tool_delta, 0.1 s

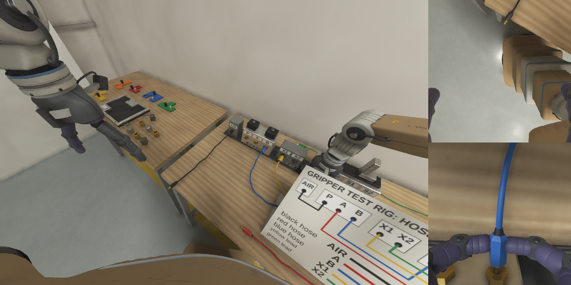R 416 556 301, 0 100 1, -78 0 62, 10, tips 0 -15 129, 0 12 128. L -234 246 200, 0 100 0, 99 0 -15, 126, tips 0 75 146, 0 -74 147. Base. Camera 1453, 0 73 68, 100 0 0

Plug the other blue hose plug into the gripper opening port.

R495500499500500500490t500519485i500476486 L500500500 B500500500
